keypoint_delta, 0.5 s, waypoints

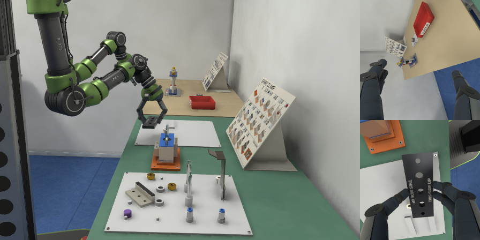R -103 391 1322, 0 100 1, -99 0 10, 44, tips 0 -29 144, 12 32 146, -12 32 146. L -213 256 1802, 55 50 67, -32 87 -38, 126, tips 0 75 145, 12 -74 147, -12 -74 147. Base. Camera 1282, 1 28 96, 100 -4 0

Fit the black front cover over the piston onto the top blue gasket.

R565415319484500505513499492t500525491i500477494m500477494 L500500499500500501501500501 B500500500
